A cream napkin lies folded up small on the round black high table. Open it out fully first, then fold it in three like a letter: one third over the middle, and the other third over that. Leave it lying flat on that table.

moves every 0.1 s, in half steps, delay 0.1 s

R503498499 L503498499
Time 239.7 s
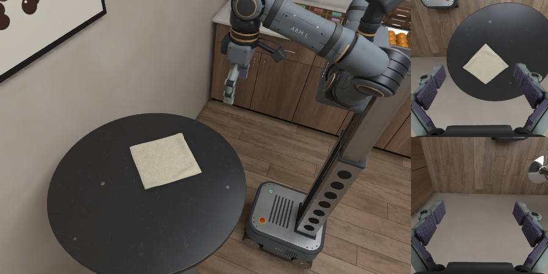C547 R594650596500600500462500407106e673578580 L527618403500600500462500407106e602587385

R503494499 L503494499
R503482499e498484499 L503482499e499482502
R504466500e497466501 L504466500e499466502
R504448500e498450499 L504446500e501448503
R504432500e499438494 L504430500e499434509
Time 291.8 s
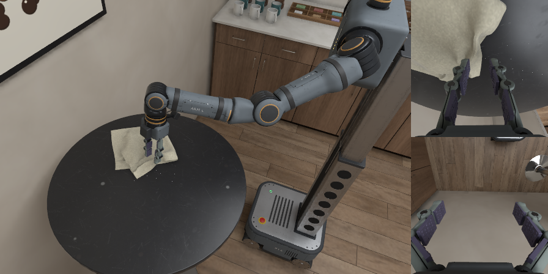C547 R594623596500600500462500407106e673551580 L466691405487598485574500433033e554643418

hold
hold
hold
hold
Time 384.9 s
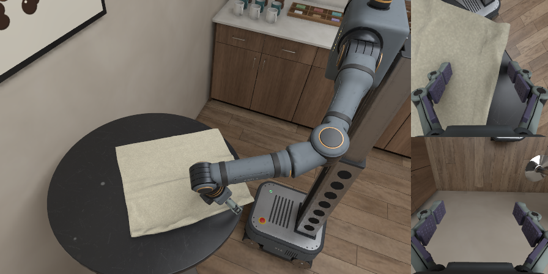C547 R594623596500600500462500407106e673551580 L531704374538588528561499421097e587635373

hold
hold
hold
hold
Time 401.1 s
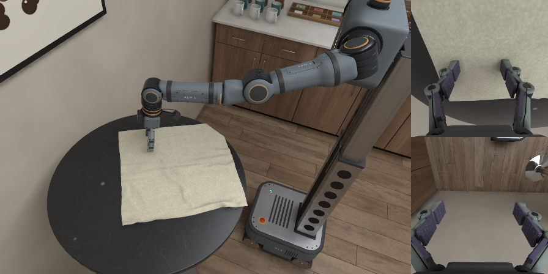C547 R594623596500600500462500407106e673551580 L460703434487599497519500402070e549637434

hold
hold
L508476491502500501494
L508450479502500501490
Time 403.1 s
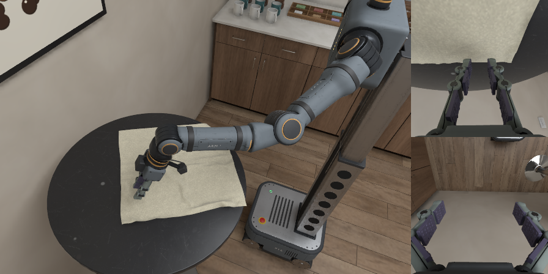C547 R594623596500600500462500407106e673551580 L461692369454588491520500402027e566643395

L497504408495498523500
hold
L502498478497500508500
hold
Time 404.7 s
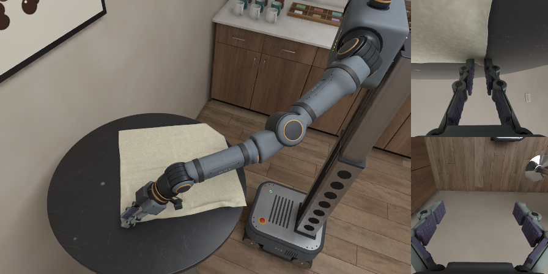C547 R594623596500600500462500407106e673551580 L455702355433573485522500402017e566644395

L502500508500500500492
L502500508
L502500508500500500497
L504500509
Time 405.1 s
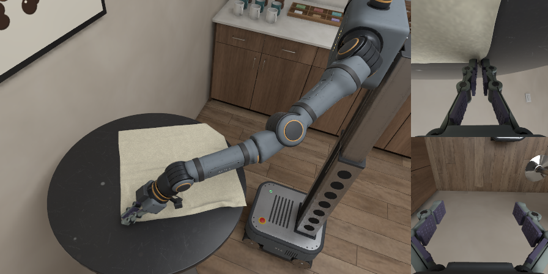C547 R594623596500600500462500407106e673551580 L455702355433573485522500402006e566644396

L504500509
L504500509
hold
hold
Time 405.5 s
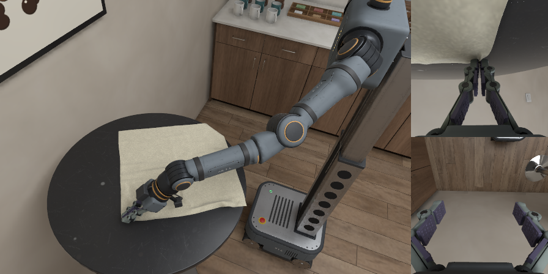C547 R594623596500600500462500407106e673551580 L455702356433573485522500402002e567645395

L502500504
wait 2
L502474508499500497500
L499448516499498494500
L494418532497496493500
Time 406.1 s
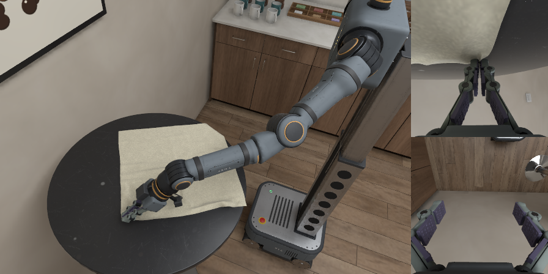C547 R594623596500600500462500407106e673551580 L455702357434573485522500402002e567645395

L493404548496496491500
L490402572496496491500
L485408590495494490500
L481424607495494490500
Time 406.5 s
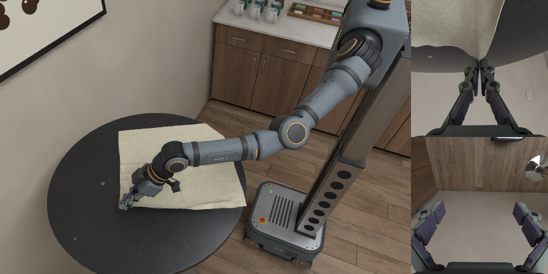C547 R594623596500600500462500407106e673551580 L453690363437576483523498403002e568644393

L477442618492494490500
L474464626492494490500
L474484630492494490500
L475506629493492488500
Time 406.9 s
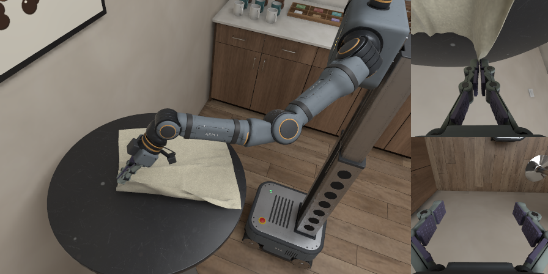C547 R594623596500600500462500407106e673551579 L449680381442579478526492404002e562646404

L477526625490492489500
L479550617490492489500
L481562607490494489500
L488552578494496491500
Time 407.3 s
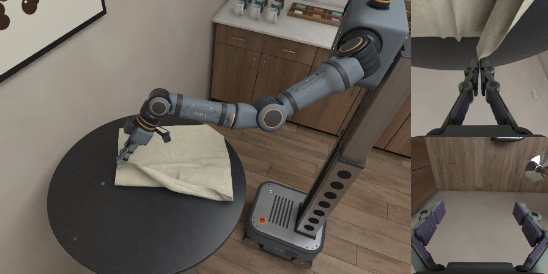C547 R594623596500600500462500407106e673551580 L445685399448581472530487405002e555646420

L494532546
hold
hold
hold
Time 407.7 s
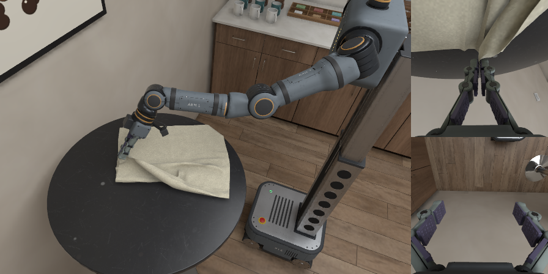C547 R594623596500600500462500407106e673551580 L443691407451582470530483406002e553644425

hold
hold
hold
L502516515498500503500
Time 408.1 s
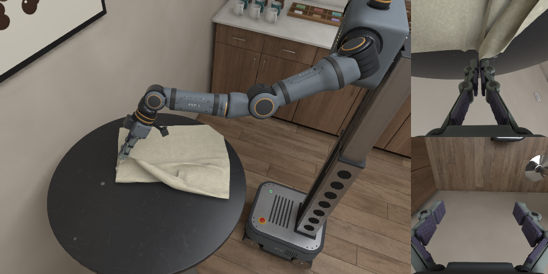C547 R594623596500600500462500407106e673551580 L443691407451582470530484406002e553644426

L498534529498500506500
L497550541498500511500
L495552544500500512500
L499540535
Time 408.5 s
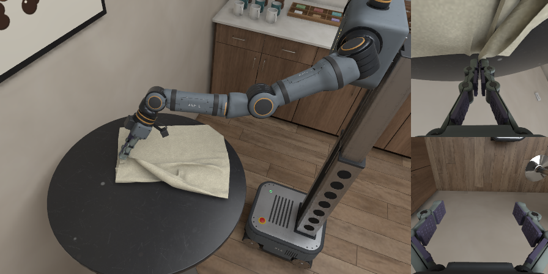C547 R594623596500600500462500407106e673551580 L443695410449581469531484406002e553645427

L500524522
hold
hold
hold
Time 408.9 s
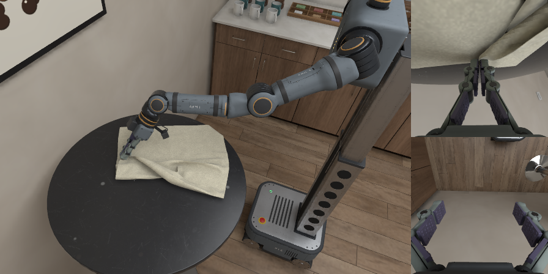C547 R594623596500600500462500407106e673551580 L442700415447579469531485406002e554647430

hold
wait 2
L502496504499500502510
L502494508499500502522
L501494513
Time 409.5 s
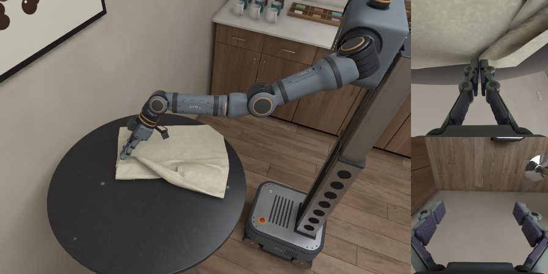C547 R594623596500600500462500407106e673551580 L442700415446578469531485406006e554647430

L502494515
hold
hold
hold
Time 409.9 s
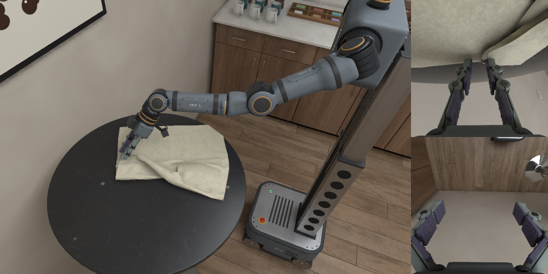C547 R594623596500600500462500407106e673551580 L441700417446578469531485406024e554647431

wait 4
L506498499
hold
hold
hold
L505498510507506500500
L506498520514510500500
